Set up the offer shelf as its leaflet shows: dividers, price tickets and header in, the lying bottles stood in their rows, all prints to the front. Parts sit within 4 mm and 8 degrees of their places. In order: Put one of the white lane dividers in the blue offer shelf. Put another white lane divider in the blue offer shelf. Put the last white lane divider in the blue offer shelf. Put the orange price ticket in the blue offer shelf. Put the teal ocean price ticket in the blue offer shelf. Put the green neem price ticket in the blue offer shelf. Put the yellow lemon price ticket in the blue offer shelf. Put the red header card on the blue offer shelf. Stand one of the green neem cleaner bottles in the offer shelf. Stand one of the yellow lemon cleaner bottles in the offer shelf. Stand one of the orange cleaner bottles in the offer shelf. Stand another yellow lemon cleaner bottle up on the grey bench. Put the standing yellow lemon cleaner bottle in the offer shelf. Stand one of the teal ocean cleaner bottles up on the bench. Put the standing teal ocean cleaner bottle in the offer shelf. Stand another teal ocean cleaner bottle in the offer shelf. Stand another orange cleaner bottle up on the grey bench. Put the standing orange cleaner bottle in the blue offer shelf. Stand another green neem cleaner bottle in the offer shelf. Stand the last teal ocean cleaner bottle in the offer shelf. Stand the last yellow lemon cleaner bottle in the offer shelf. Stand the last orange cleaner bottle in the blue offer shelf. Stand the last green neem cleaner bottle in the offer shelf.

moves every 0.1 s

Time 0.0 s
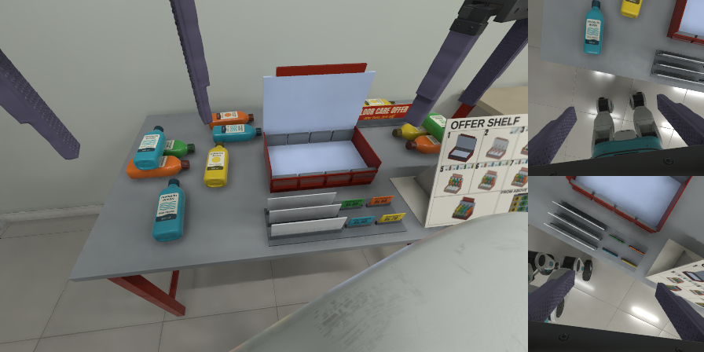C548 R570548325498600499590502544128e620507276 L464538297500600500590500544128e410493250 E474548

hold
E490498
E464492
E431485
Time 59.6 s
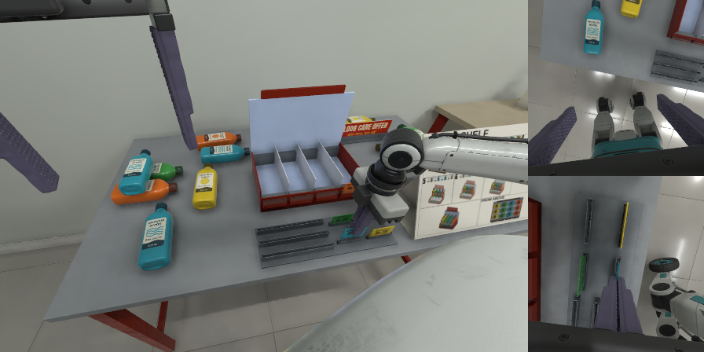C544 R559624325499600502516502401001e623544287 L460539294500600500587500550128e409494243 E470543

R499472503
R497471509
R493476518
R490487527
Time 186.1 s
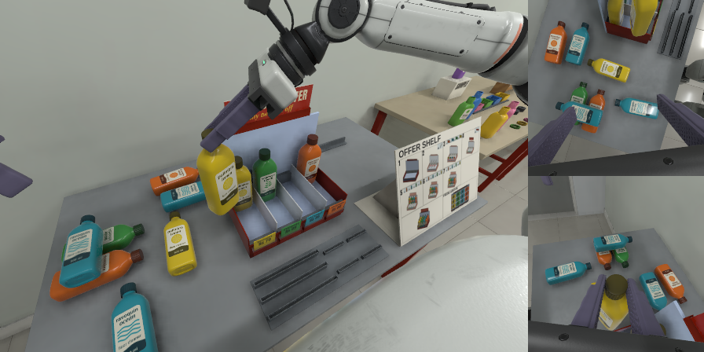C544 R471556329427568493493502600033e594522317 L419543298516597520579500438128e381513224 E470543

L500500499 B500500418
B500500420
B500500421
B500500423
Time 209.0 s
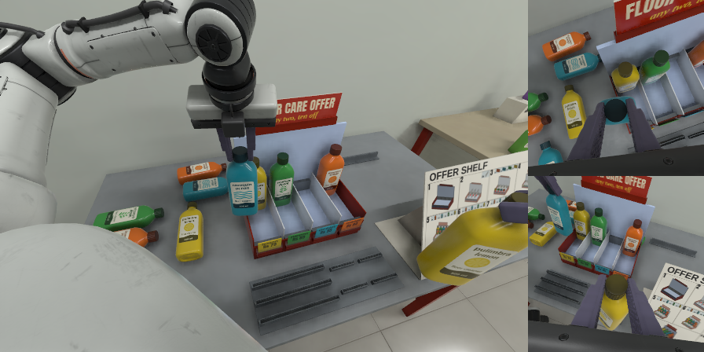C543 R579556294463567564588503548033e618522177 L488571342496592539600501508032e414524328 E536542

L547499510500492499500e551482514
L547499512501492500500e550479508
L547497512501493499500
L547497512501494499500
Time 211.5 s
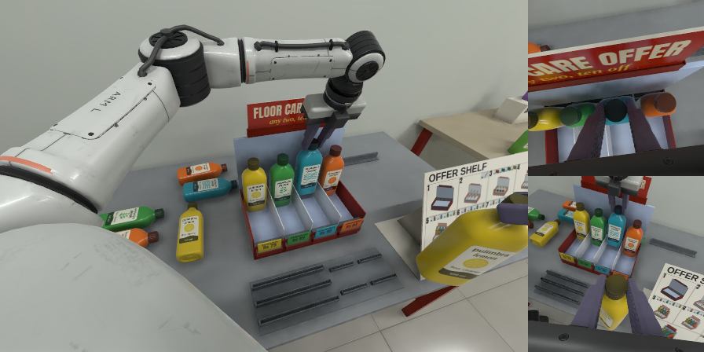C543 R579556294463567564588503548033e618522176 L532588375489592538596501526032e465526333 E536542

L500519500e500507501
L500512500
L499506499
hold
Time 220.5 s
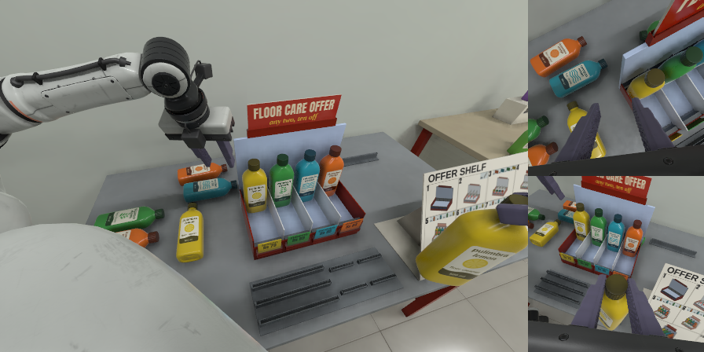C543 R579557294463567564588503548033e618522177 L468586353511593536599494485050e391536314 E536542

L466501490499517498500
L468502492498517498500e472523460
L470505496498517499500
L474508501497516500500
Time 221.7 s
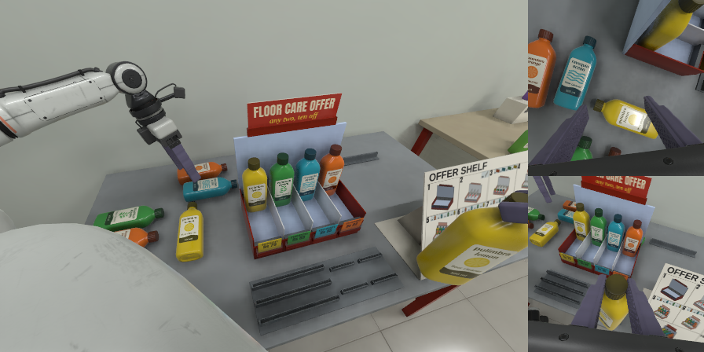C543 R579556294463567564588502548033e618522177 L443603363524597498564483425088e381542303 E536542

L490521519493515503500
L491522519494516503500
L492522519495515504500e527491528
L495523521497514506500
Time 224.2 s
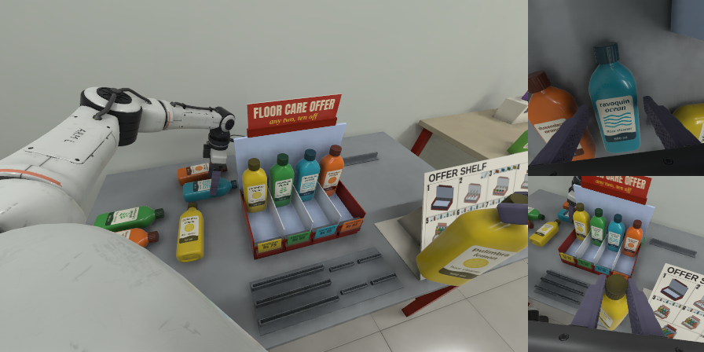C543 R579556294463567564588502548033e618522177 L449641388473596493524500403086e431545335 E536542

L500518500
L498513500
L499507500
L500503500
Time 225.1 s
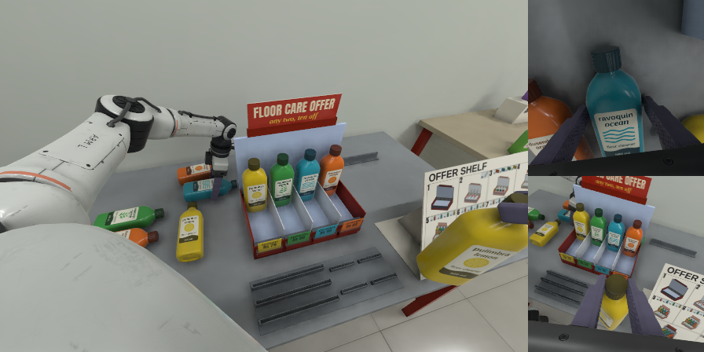C543 R579556294463567564588502548033e618522177 L448647389472596493524500403078e433548336 E536542

L500500500500500500460
L500500500500500500490
L500500500500500500490
L500500500500500500490
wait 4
R503499499 L500495500
R506499499 L499489500
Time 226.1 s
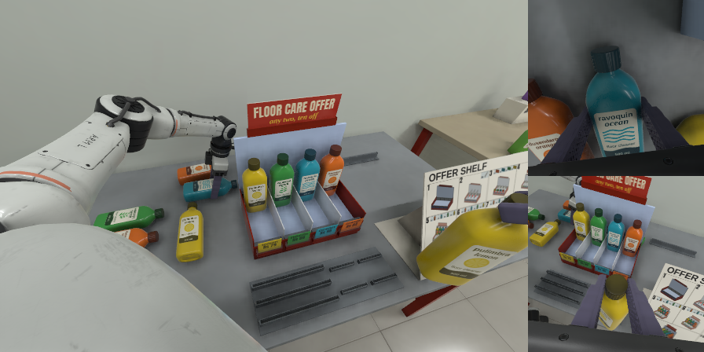C543 R579556294463567564588502548033e618522176 L448647388473596493524500403070e432548335 E536542

R512498497 L498478500
R517498496 L498468499
R520498497 L500458499e488477498
R520498498 L499454499
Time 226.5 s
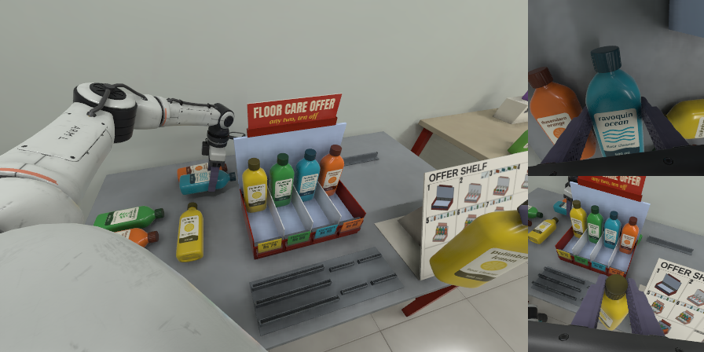C543 R586556293463567564588503548033e618524175 L448635388473596494524501403070e427542335 E536542

R519498497 L498455499
R520498497 L498457499500499500500
R520498497 L498457498500496500500
R518498496 L499461496500493500500e495484497
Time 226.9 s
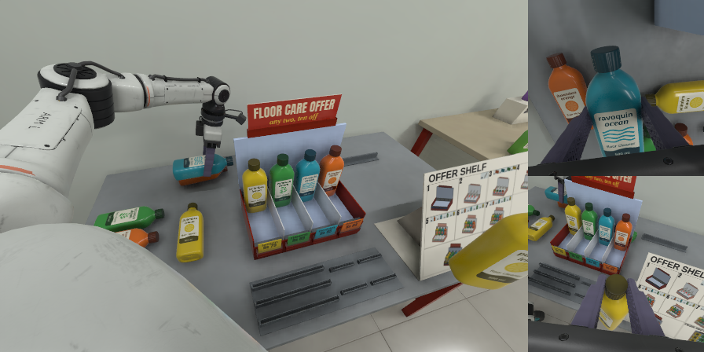C543 R594556292463567564588503548033e618526174 L447617388473596493527501404070e422534333 E536542

R514499497 L500474493500492500500
R509498498 L501487492500492500500
L500495495499495500500
hold
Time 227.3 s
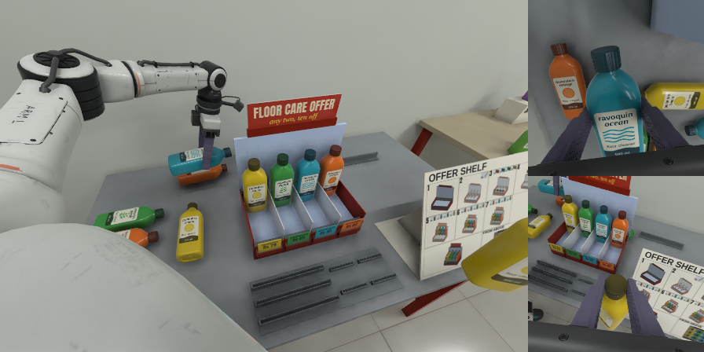C543 R599556291463567564588503548033e618526173 L447609386475596491537500407070e420531332 E536542

L500498499
L500498499500500501500
hold
L500498499500499501500
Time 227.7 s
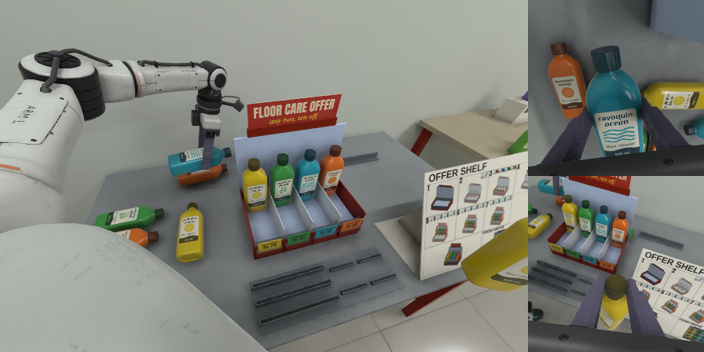C543 R599556291463567564588503548033e618526173 L447609385475596490537500407070e420531332 E536542

L501496496500496500500
L501494493501492499500
L501491490501487499500
L502490488501483499500
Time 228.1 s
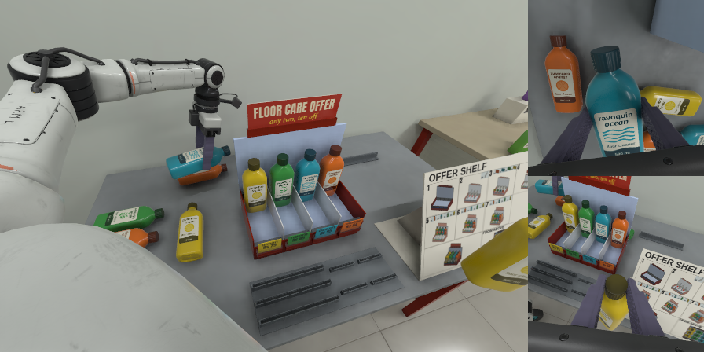C543 R599556291463567564588502548033e618526173 L448607382478597488551501414070e418531331 E536542

L504490489501481498500
L502490489501481499500
L501491489501481499500
L502492490501481498500e490497495
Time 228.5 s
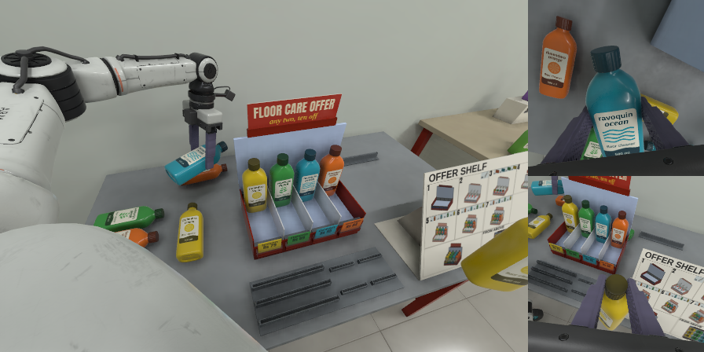C543 R599556291463567564588503548033e618526173 L449604378485598485574501433070e413530329 E536542

L503492490501482498500
L502492491502482499500
L502492491502481499500
L502492490501481499500
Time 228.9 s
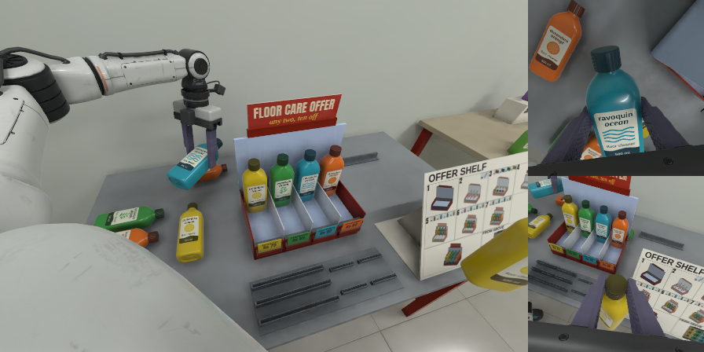C543 R599556291463567564588503548033e618527173 L450602374492598485590501456070e408530327 E536542

L503492490502482499500
L503492491502482499500
L502492491502481499500
L502492491502481500500
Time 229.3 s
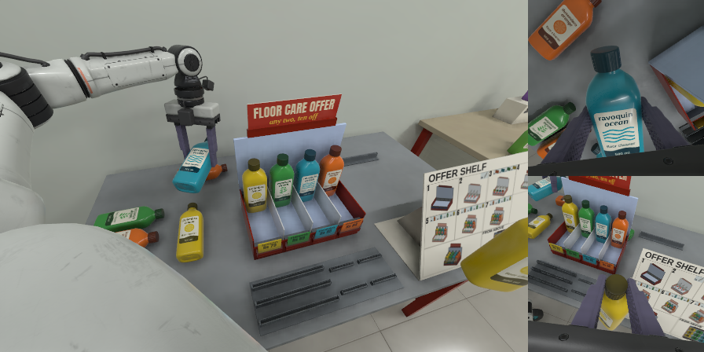C543 R599556291463567564588503548033e618527173 L451599370497599487599501484070e403531323 E536542

L502492491503482500500
L502492491503482500500
L502491491503482500500
L502491490504482500500
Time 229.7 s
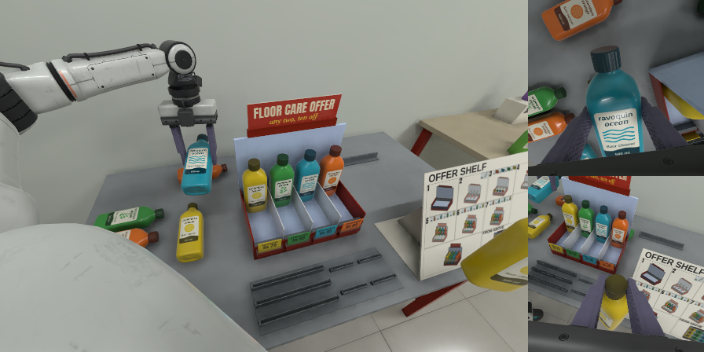C543 R599556291463567564588503548033e618527173 L452596367500600492599501512070e398533320 E536542

L502491489504482500500
L501491488504482501500
L502490487504482502500
L502488486505482502500
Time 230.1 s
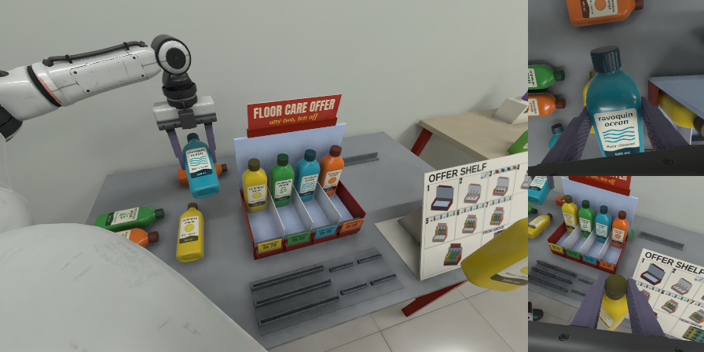C543 R599556291463567564588503548033e618527173 L453593362499600500592501539070e394534316 E536542

L502485483507484503500
L504484479509486505500
L512486477512490507500e505491503
L521490478513493509500
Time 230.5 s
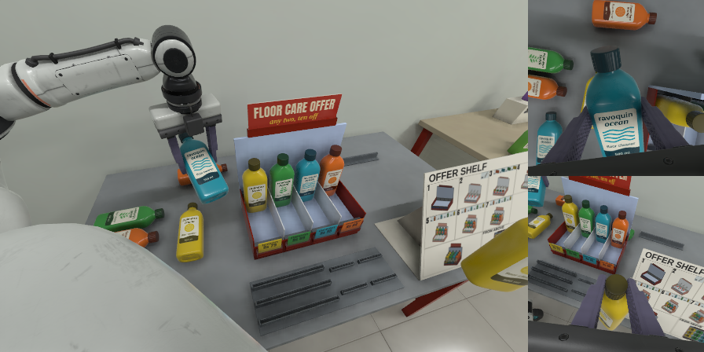C543 R599556291463567564588502548033e618526173 L457587353489598517583500555070e393533316 E536542

L529496482514496510500
L534501486514499510500
L535502487515501510500e553472526
L535501488515503510500
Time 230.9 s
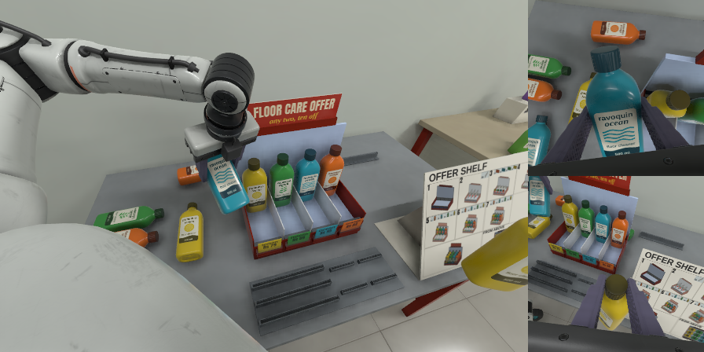C543 R599556291463567564588502548033e618526173 L471588347473588539583501556070e411522326 E536542

L534502488514505509500
L533503489514506509500
L533501495514508508500e567485506
L534499501514509508500e566481498
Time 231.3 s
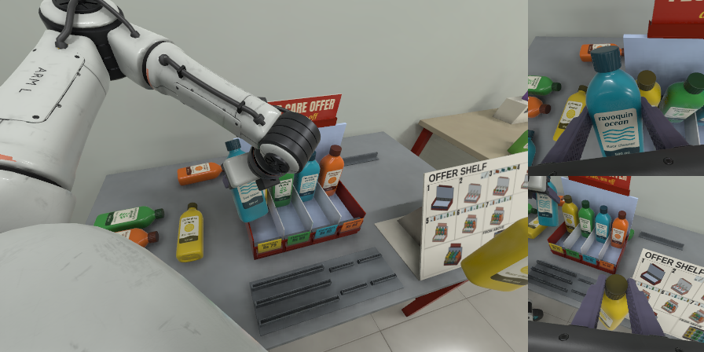C543 R599556291463567564588502548033e618527173 L486589344467573560588501548070e440515332 E536542

L535498507514509507500
R500499499 L536498510514510506500e554498492
L538499512515510506500
L540498513515510506500
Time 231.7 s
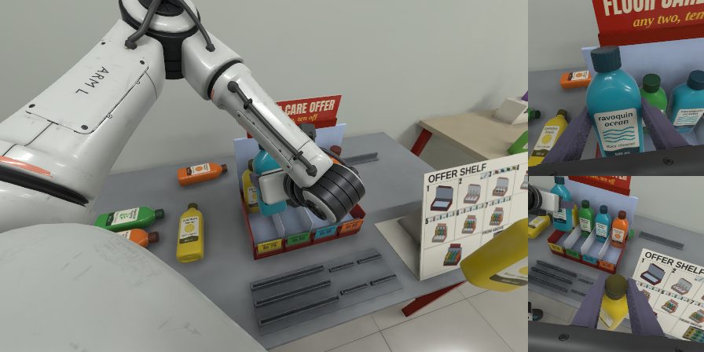C543 R599557291463567564588502548033e618527173 L502590349470553579594501535070e465513329 E536542

L544498515515509505500
L548497517515507504500e547512482
L550498517513504504500
L549499515510503503500
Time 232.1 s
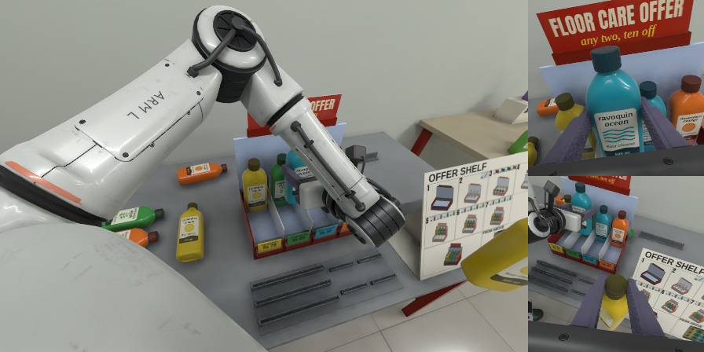C543 R599556291463567564588503548033e618526173 L523589356474534590596501528070e485519322 E536542

L540503514507502501500
L529507513504501500500
L518506510
L510503506
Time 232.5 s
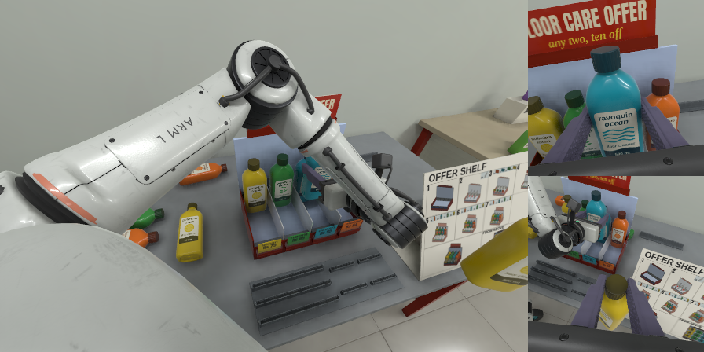C543 R599556291463567564588503548033e618526173 L535592361474529592596500527070e495526317 E536542

L504501503501500500500
hold
hold
hold
hold
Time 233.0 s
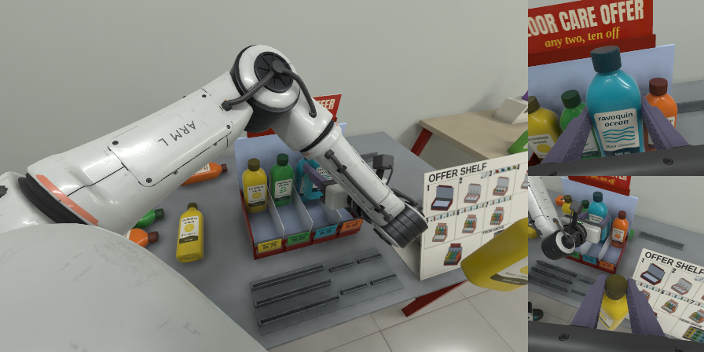C543 R599556291463567564588503548033e618527173 L536593362474529592596500527070e496527317 E536542

L498502501501500501500
L498507503
L498516503
L498525503501500500500
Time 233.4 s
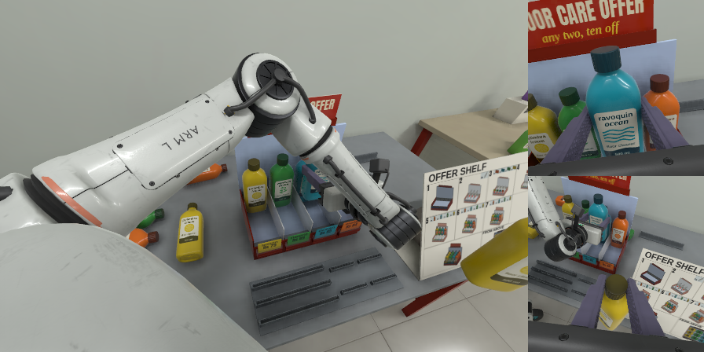C543 R599556291463567564588503548033e618527173 L535596363474528592596501527070e496530317 E536542

L498529501
L499528500
L500523499
L500518500
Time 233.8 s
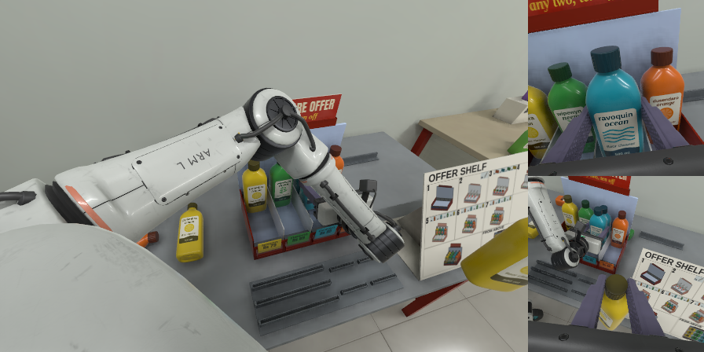C543 R599556291463567564588503548033e618526173 L535609363474527593596501527070e498540317 E536542

L499511500
L499506499e502503498
L500502499
hold
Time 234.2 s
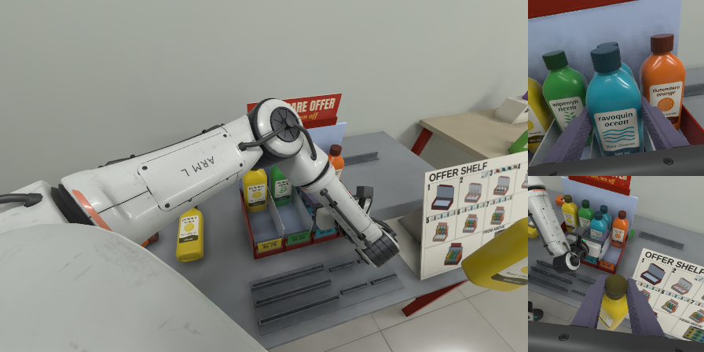C543 R599556291463567564588503548033e618526173 L535612363474527593596501526070e499542316 E536542

hold
hold
L500499500
L501500500
L501502499
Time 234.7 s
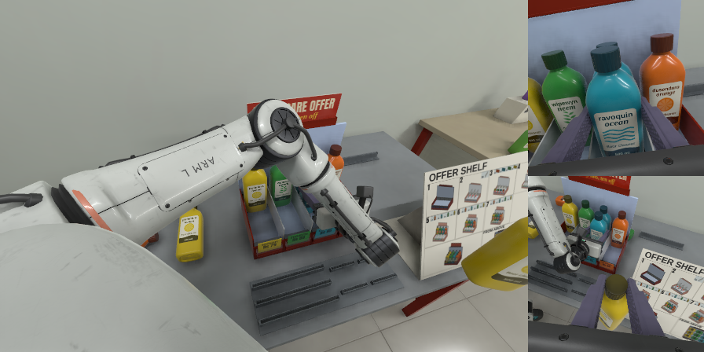C543 R599556291463567564588503548033e618526173 L535613364474528593596501527070e499543316 E536542

L500503499500501499500
hold
L499499499500500500500
hold
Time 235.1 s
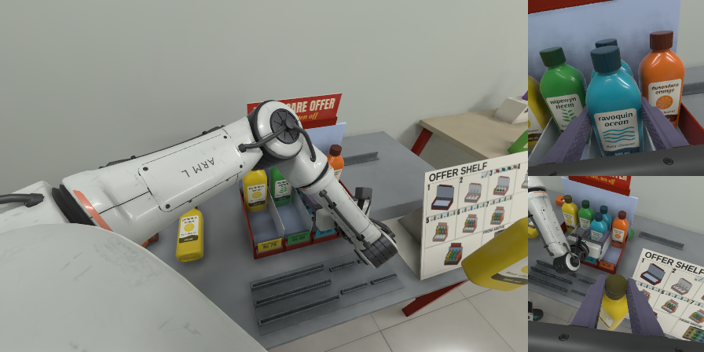C543 R599556291463567564588502548033e618526173 L535614364475528593597500526070e499543316 E536542

hold
L500500500500500500520
hold
hold
hold
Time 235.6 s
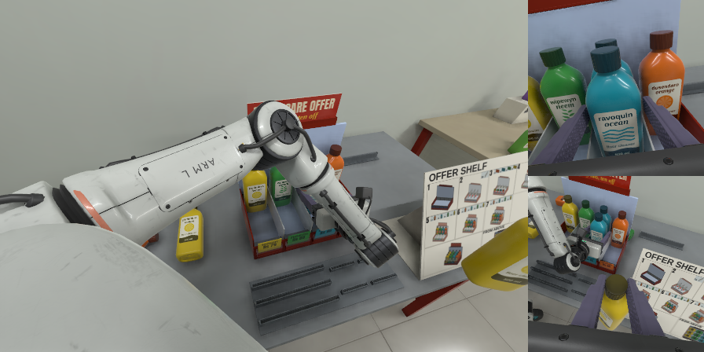C543 R599556291463567564588502548033e618526173 L535614364475528593597500526090e499543316 E536542

hold
hold
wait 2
L501497493
L504493485
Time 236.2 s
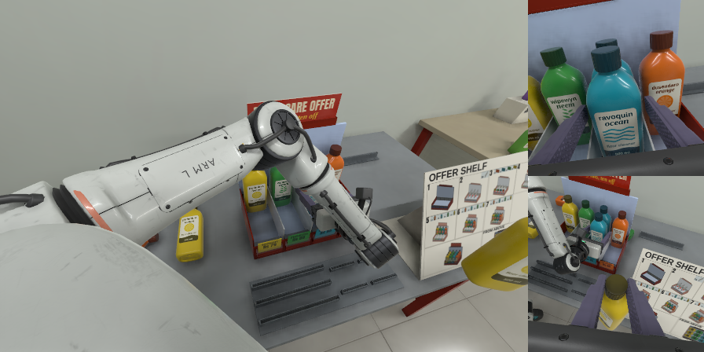C543 R599556291463567564588503548033e618526173 L535613363475528593597500526090e499543316 E536542

L507487473
L506481464499500500500e510487491
L498473468494501498500
L488467479489503495500
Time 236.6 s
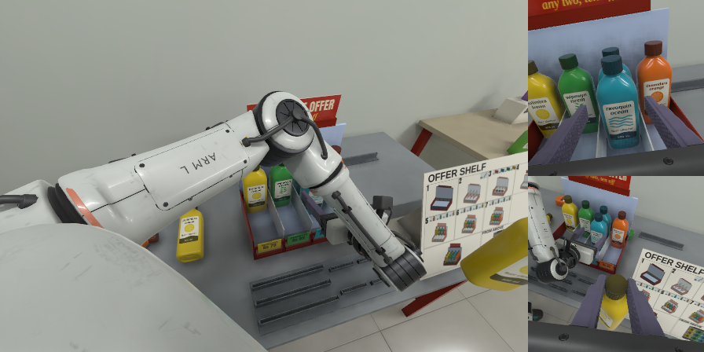C543 R599557291463567564588502548033e618527173 L537606350476532592597500525090e500537314 E536542

L479465488486504494500
L476464492485503494460e455456524
L476464492484503494460
L476464492484504494460
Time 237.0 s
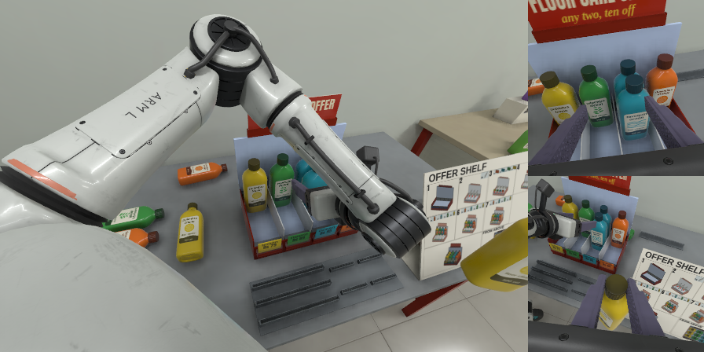C543 R599556291463567564588503548033e618527173 L528591345486553583598496519090e482518325 E536542

L475465493484504494500
L473468495484505495470
L468475500486508497500e429485507
L464483506487510499500
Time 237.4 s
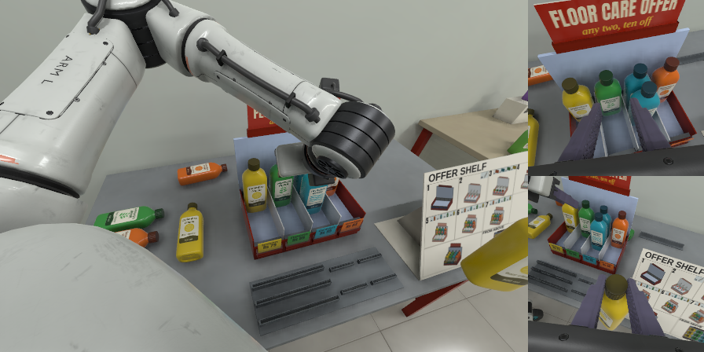C543 R599556291463567564588503548033e618527173 L516577343498572570599492510046e453509330 E536542

L461494512490513502500
L460504518493515503500
L460510521495515504500
L460510521496516505500
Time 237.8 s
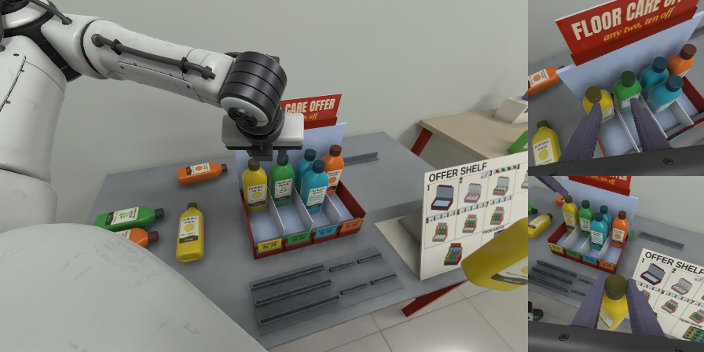C543 R599556291463567564588503548033e618526173 L499577350510580559599496490046e420517329 E536542

L460510521496516505500
L459511521495516504500
L459512521495516504500
L459512520496516505500
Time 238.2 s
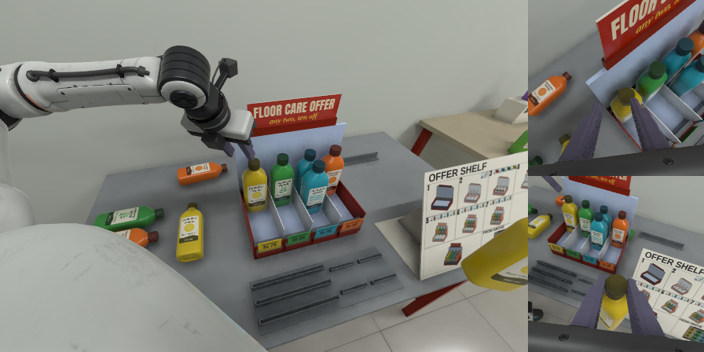C543 R599556291463567564588502548033e618526173 L482582359519585550594500465046e394532317 E536542

L459511521496517505500
L459510521496517505500
L458510520496516505500
L459511519496516505500
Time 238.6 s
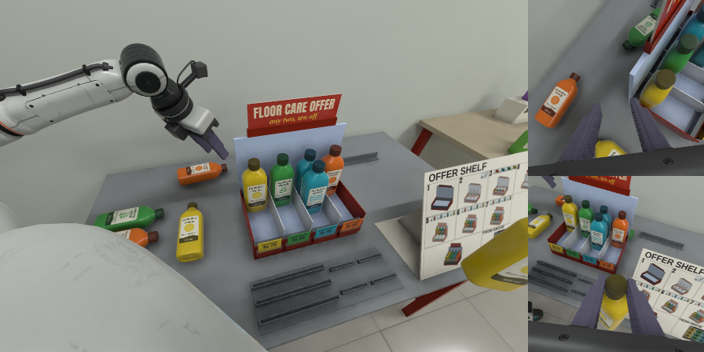C543 R599556291463567564588502548033e618526173 L464587368524589539582502443046e383542305 E536542

L461513521496516506500
L466516524497516507500
L476522529498515509500
L487528533500513511500
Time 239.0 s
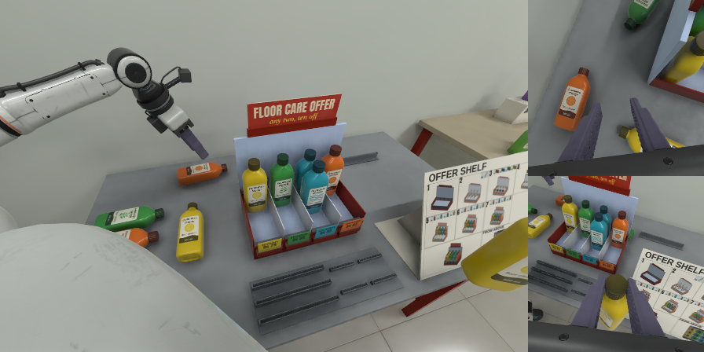C543 R599556291463567564588502548033e618526173 L449595378523593528566506425046e383542305 E536542

L499531535502510513500
Re500501500 L506533535503508514500e530480533
L510533535503507514500
L510530536504507513500
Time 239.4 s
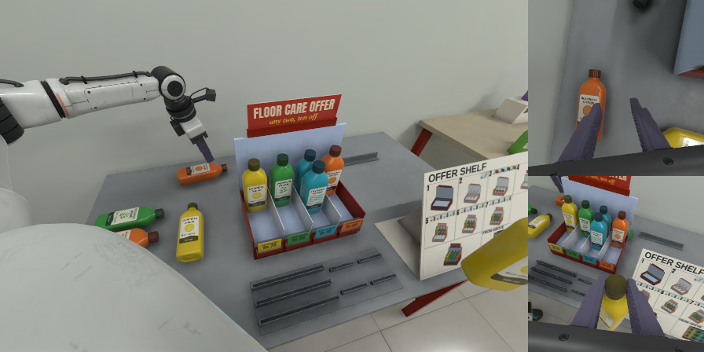C543 R599556291463567564588502548033e618527173 L450609393508596527553519417046e396535318 E536542

L511533534504508513500
L510533535504508513500
L510533535504507513500
L511531534503507512500
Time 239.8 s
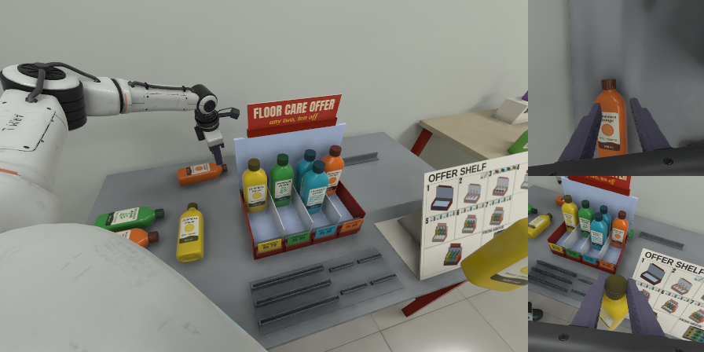C543 R599556291463567564588502548033e618527173 L454624409493595531538531413046e416535331 E536542

L509523526503506509500
L506514516503504506500
L503506507
hold
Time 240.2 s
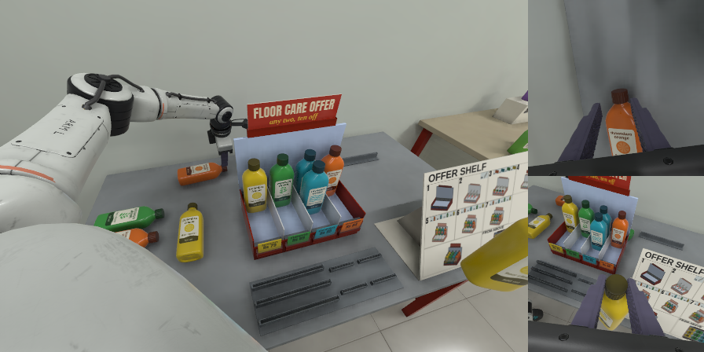C543 R599556291463567564588502548033e618527173 L456631416486593534530537412046e428539335 E536542

hold
hold
R495499501
R488499502
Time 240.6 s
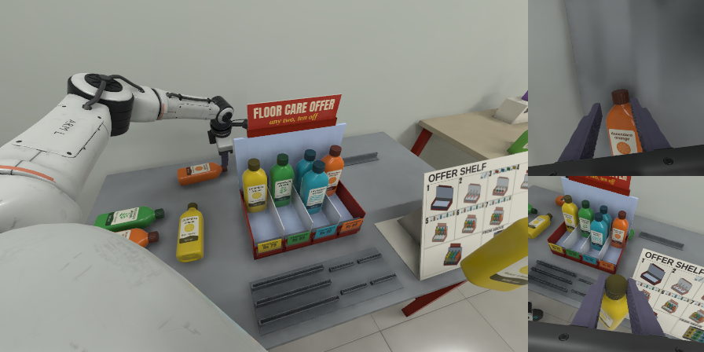C543 R598557291463567564588502548033e618527174 L456631417486593534530537412046e428539335 E536542

R476499504500499499500e499493504
R466499506
R457500508500497499500
R452500508500495500500
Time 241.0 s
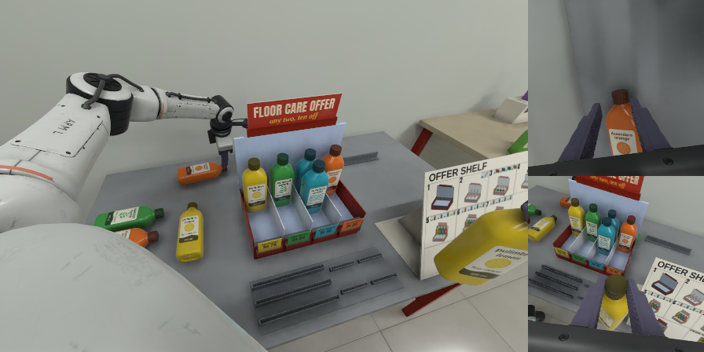C543 R584557294463568563587501550033e618523177 L457630416486593534530537412046e428539335 E536542

R449502509500494500500e500488522
R449503510500493500500
R449502509500492500500 L500500500
R450502508500491501500e496488530
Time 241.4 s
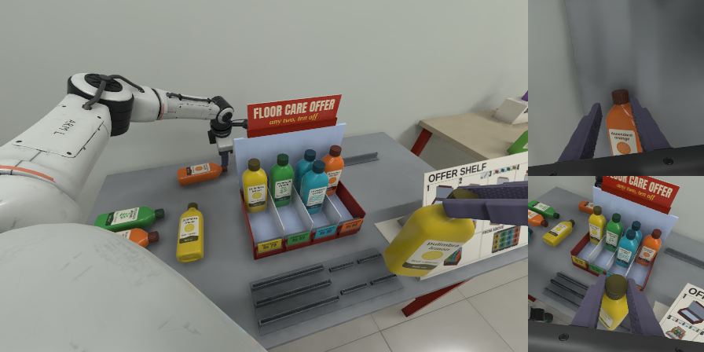C543 R562559299457568559581501558033e618519188 L457631416486593534530537412046e428539335 E536542

R450501509500491501500
R450501510500491500500
R451501510501491500500
R452503511501490500500e488491538
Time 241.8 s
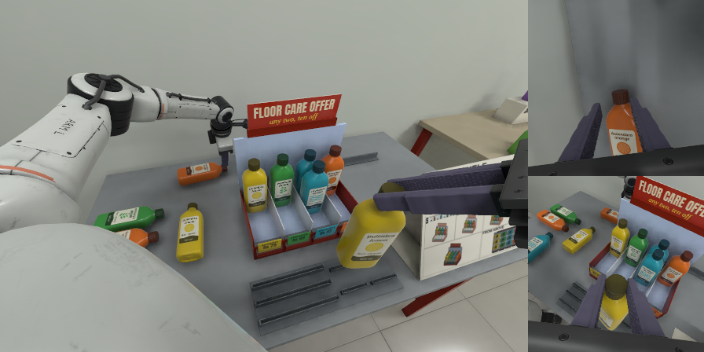C543 R540560303449568552572501569033e615515203 L457631416486593534530537412046e428539335 E536542

R455506516500491500500
R457508521500492500500
R458510524501493500500e480500544
R459511525501494501500
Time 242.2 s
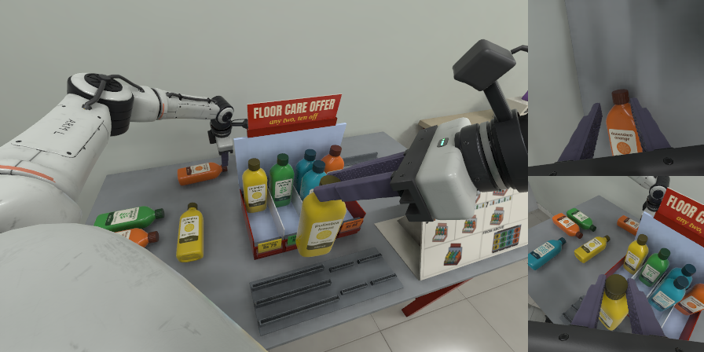C543 R520564311442568545563501578033e607513223 L457631416486593534530537412046e428539335 E536542

R460512525500495500500e474502541
R461511527500497500500
R467509534
R475507541501500500500e470512535
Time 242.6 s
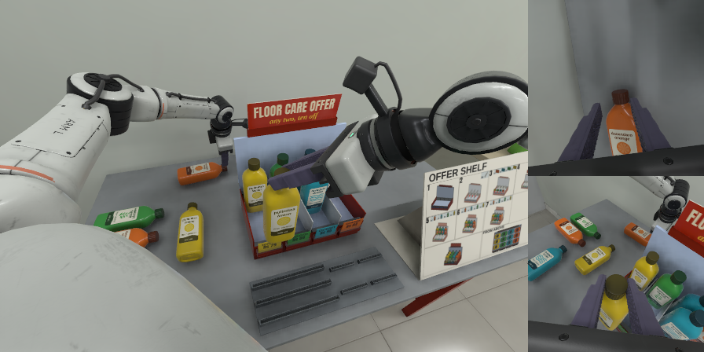C543 R503569324440568541558502581033e595515241 L457630416486593534530537412046e428539335 E536542

R481506545
R484505546501500501500e468517530
R487503540
R491502531
